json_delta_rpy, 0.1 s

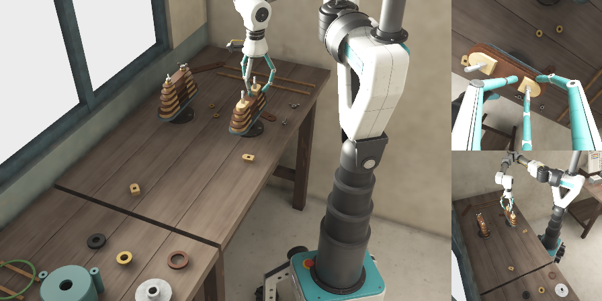R 217 -425 136, 1 -1 -100, -58 -81 0, 48, tips 0 -30 199, 26 15 199, -28 16 200. Base. Camera 546 1008 1051, -12 -77 -63, -98 17 -3

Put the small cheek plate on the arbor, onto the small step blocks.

{"arm": {"position": {"x": 0.1, "y": 0.1, "z": 2.7}}}
